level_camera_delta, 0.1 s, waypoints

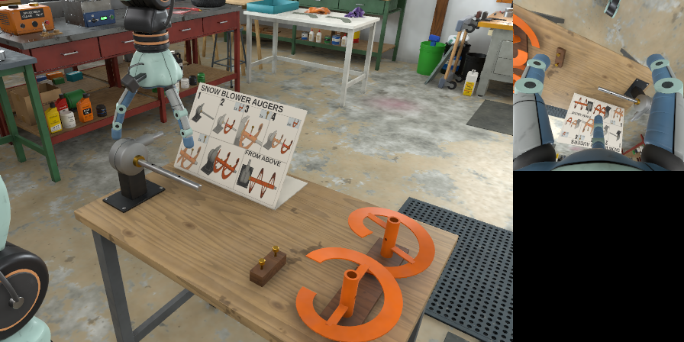R -177 319 725, 0 100 0, -73 0 68, 142, tips 0 -82 147, 71 41 147, -71 41 147. Base. Camera 694, 1 49 87, 100 -2 0

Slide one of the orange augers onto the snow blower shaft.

R504501500500500500500 B521480499
